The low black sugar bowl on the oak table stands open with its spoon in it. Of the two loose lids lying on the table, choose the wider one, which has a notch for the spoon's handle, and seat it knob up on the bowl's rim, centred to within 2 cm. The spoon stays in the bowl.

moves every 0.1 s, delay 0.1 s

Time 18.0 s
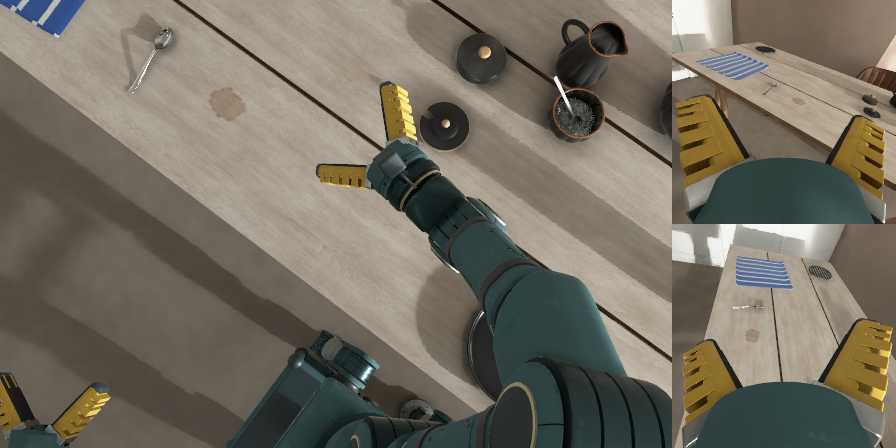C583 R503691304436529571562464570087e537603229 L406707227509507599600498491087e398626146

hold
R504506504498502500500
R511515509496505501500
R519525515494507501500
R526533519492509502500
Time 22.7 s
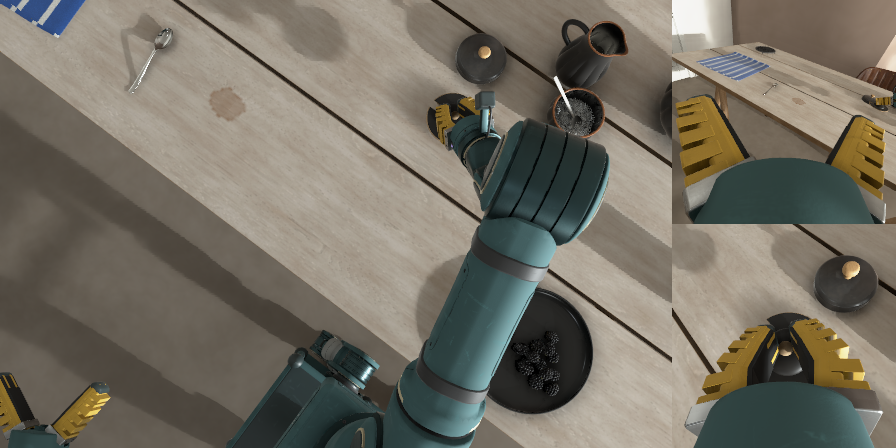C583 R547757329477564574596500529012e546644278 L406707227509507599600498491087e398626146

hold
hold
hold
R509493499500502500500
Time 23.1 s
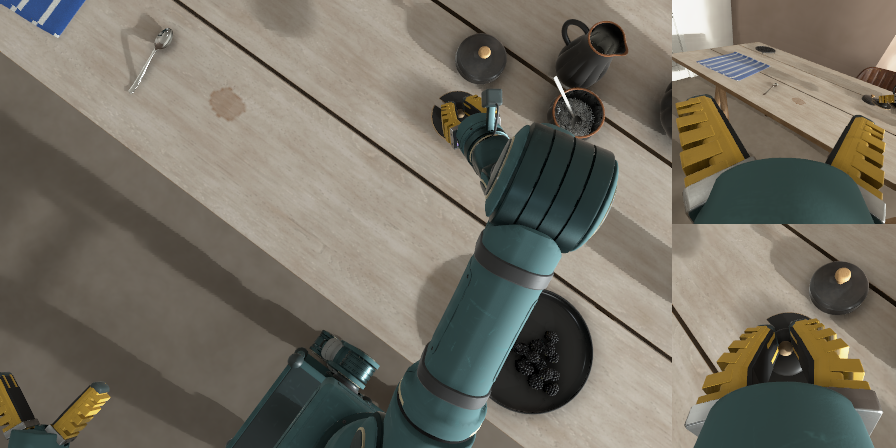C583 R548755329477564574596500529012e546642276 L406707227509507599600498491087e398626146

R521486497500505500500
R533484495500506500500
R541486494500506500500
R545490495500507500500
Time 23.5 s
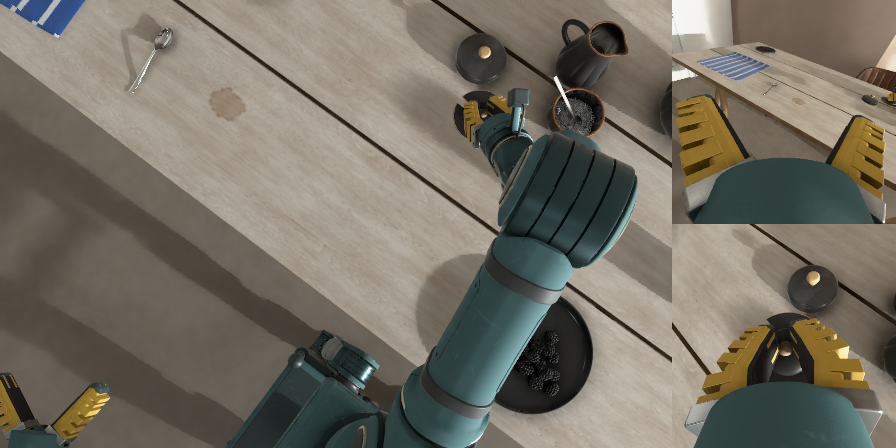C583 R559750327483564575597500523012e548639273 L406707227509507599600498491087e398626146

R547494494500507500500
R546499494500506500500
R547503494500506500500
R541507495500506500500
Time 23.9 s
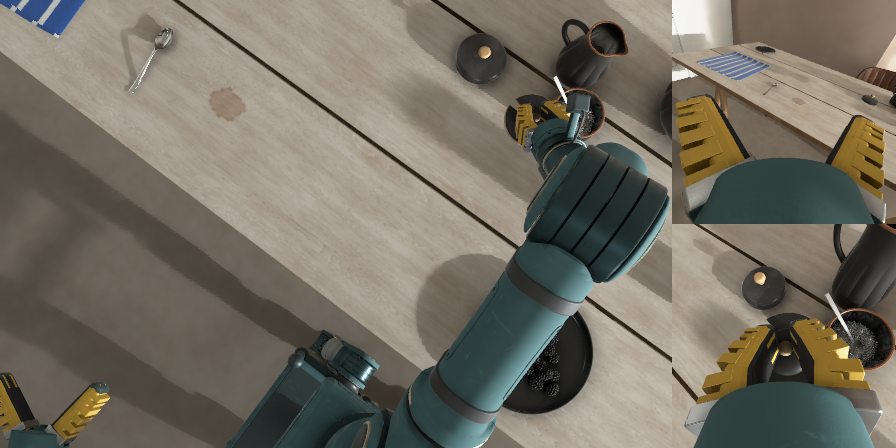C583 R582748324491564576599500512012e556640270 L406707227509507599600498491087e398626146

R534508495501506500500e515512499
R525508496500505500500
R516506498500504500500
R507504499
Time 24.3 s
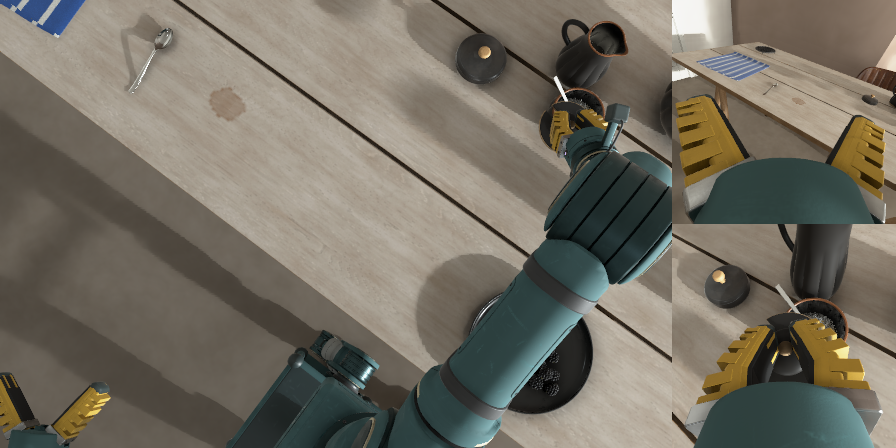C583 R594752323496564577600501504012e561645270 L406707227509507599600498491087e398626146

hold
hold
R503500506
R507502511
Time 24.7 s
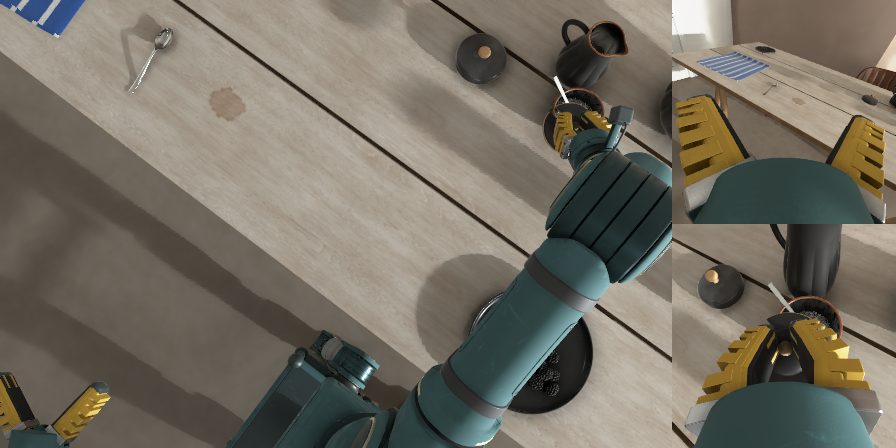C583 R595752324497563577600500504012e561646270 L406707227509507599600498491087e398626146

R510504514
R511504515
R510506514
R509510512
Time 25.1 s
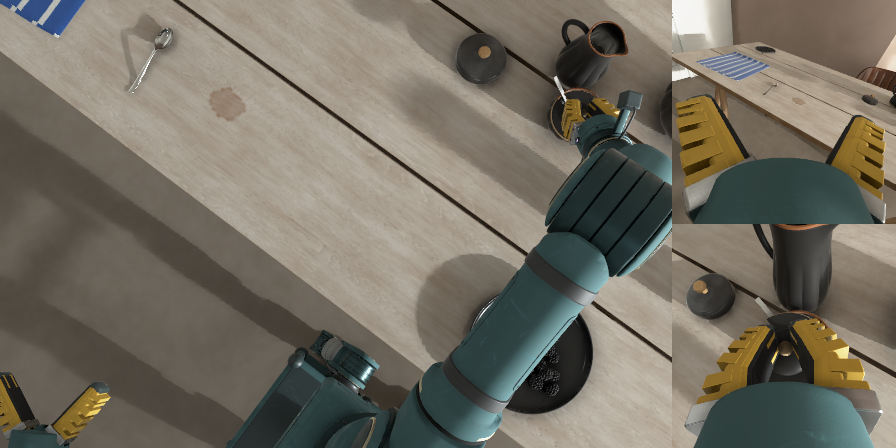C583 R599754330497563577600500504012e563650272 L406707227509507599600498491087e398626146

R506511508
R503510503
R501506500
R500504499
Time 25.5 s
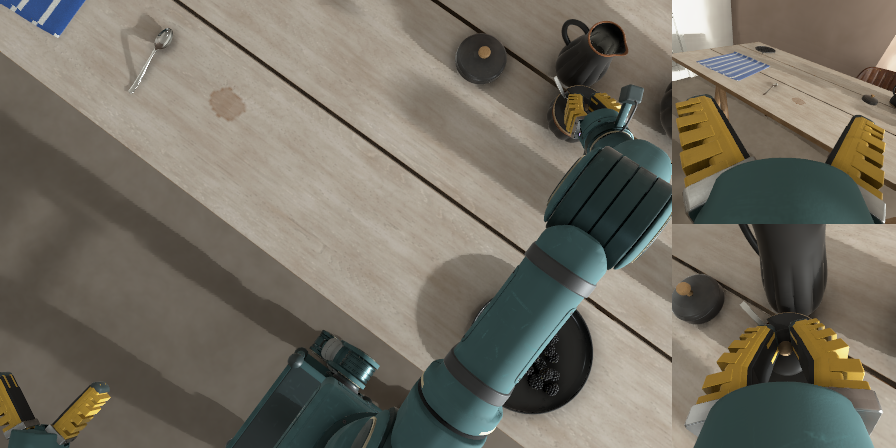C583 R601758332497563577600500504012e564655274 L406707227509507599600498491087e398626146

hold
hold
R500500500500500500521
hold
hold
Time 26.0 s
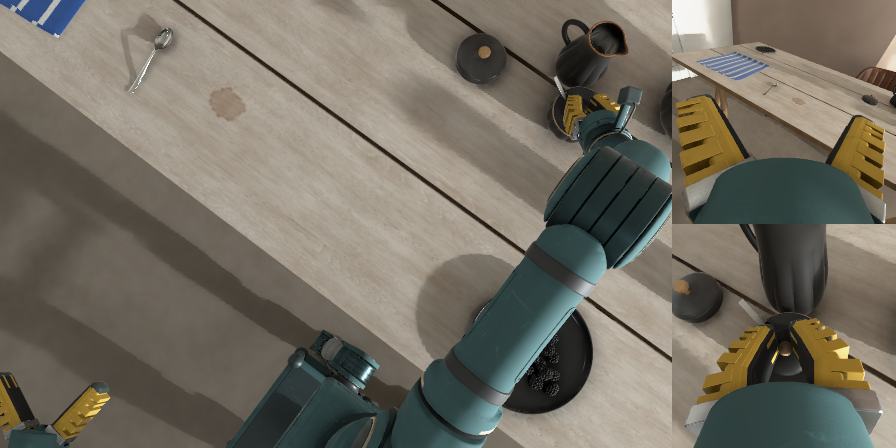C583 R601759332497563577600500504012e564655274 L406707227509507599600498491087e398626146

hold
hold
hold
R500499500
R500493498
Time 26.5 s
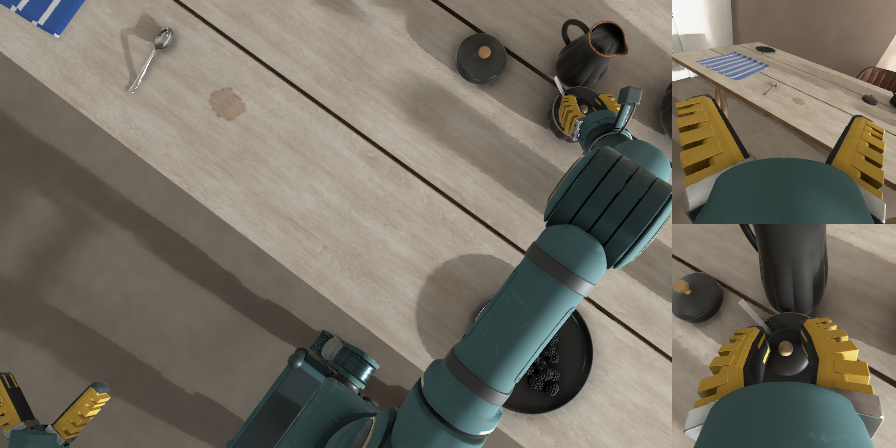C583 R601759332497563577600500504032e564655274 L406707227509507599600498491087e398626146

R500484494
R500474487
R501469480500499500530
R502469474
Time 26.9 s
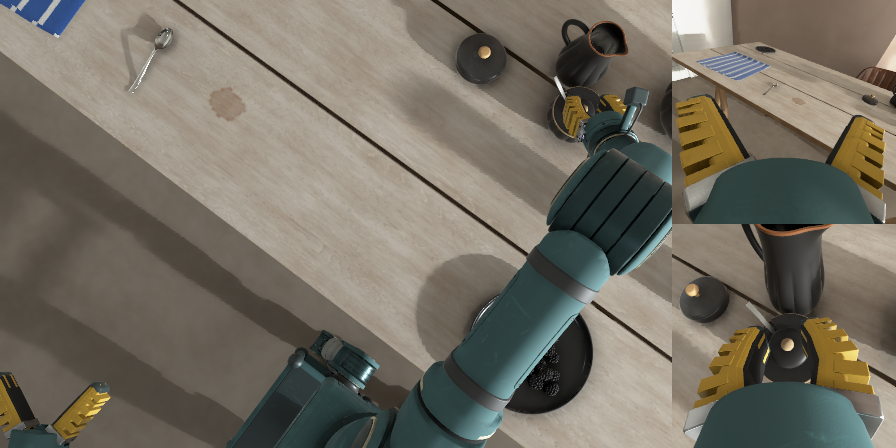C583 R601752329497563577600500504032e563649271 L406707227509507599600498491087e398626146

R502471472500500500538
R501478475
R501484480
R501492488
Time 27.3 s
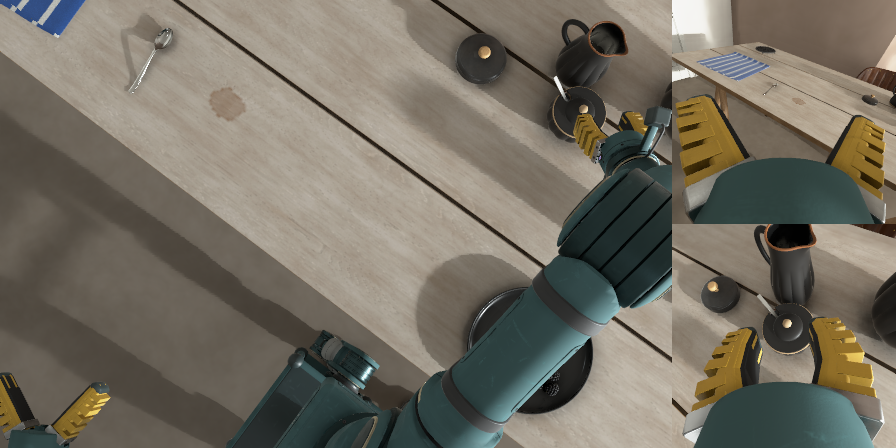C583 R602740318497563577600500504057e561637264 L406707227509507599600498491087e398626146

hold
hold
hold
hold
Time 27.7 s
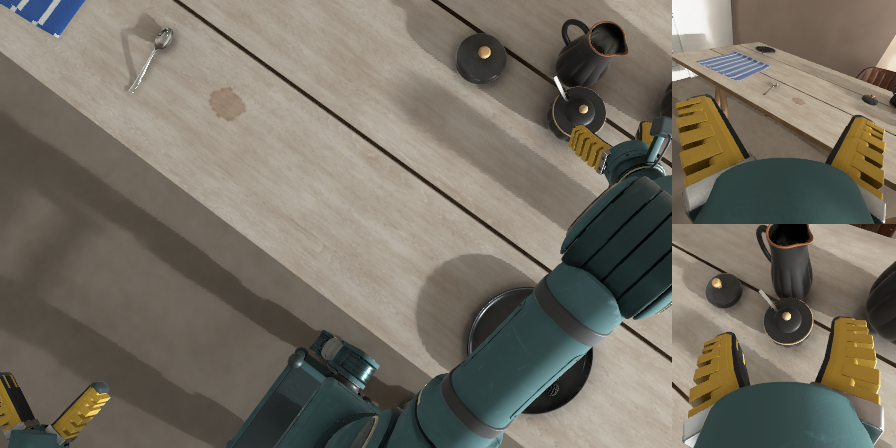C583 R602738315497563577600500504071e561635262 L406707227509507599600498491087e398626146

hold
hold
hold
hold
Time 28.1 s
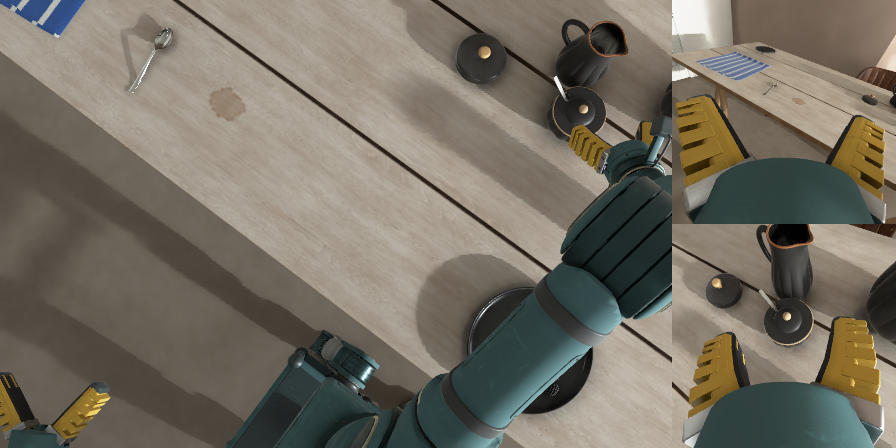C583 R602738315497563577600500504071e561635262 L406707227509507599600498491087e398626146

hold
hold
hold
hold
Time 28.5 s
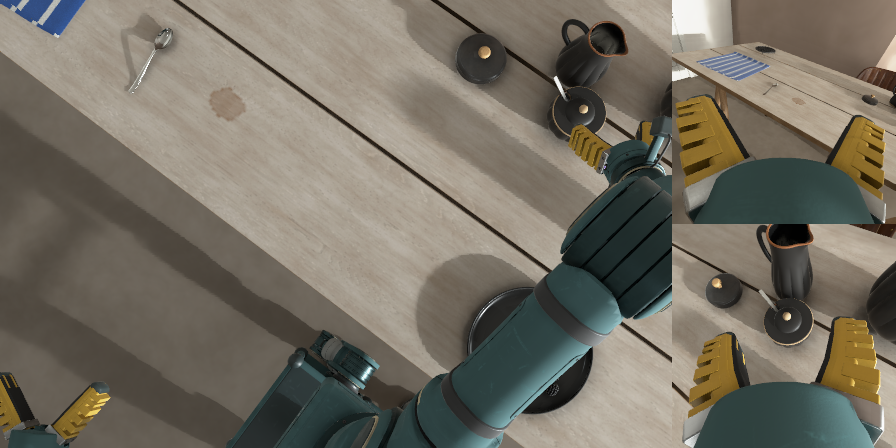C583 R602738315497563577600500504071e561635262 L406707227509507599600498491087e398626146

done
